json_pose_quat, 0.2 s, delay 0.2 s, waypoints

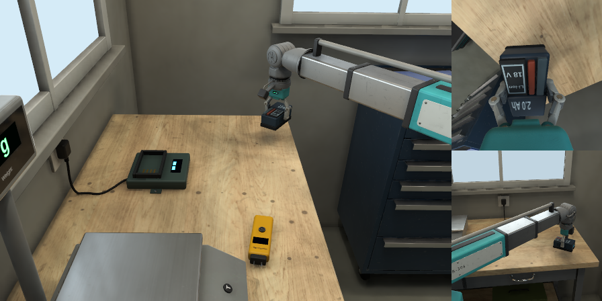R 515 -612 91, 0 1 -100, 82 -57 0, 55. Camera 689 529 629, -1 -86 -51, -100 0 1
{"arm": {"position": [0.515, -0.612, 0.091], "rotation": [0.003, -0.886, -0.464, 0.000], "gripper": 0.055}}

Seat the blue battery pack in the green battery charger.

{"arm": {"position": [0.532, -0.608, 0.091], "rotation": [0.000, -0.910, -0.415, -0.002], "gripper": 0.045}}
